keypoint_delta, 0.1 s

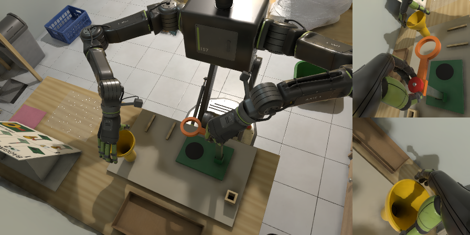R -306 800 378, 0 100 -1, -25 -1 -97, 96, tips 15 -25 116, 21 118 117, 4 119 118, -12 118 115, -28 116 94. L 52 706 342, 0 100 0, 99 0 15, 25, tips 18 -25 125, 23 -68 126, 6 -62 125, -10 -43 56, -22 -42 51. Base. Camera 947, -11 85 51, 99 12 0

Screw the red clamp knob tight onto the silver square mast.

R500500500500500500500500500t500501501i500494504m500495503r500495503l500495504 L499500502507499500493500499t499504499i499494500m500492500r500500500l501501501 B500500500
